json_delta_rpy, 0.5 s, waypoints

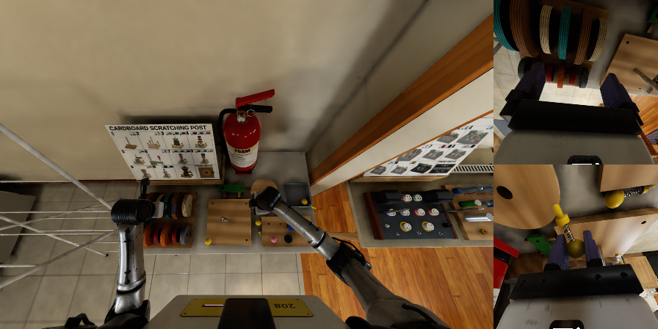R 315 -40 62, -4 27 -96, -100 -9 2, 27. L 287 347 190, 14 1 -99, 1 -100 0, 94. Base. Head 0 69. Camera 216 0 872, 36 0 -93, 0 -100 0

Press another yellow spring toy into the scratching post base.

{"right": {"position": {"x": 29.6, "y": 27.2, "z": 42.0}, "rotation": {"roll": 29.6, "pitch": 6.4, "yaw": -2.0}, "grip": 0.00}, "left": {"position": {"x": 0.0, "y": -0.3, "z": -0.4}}}
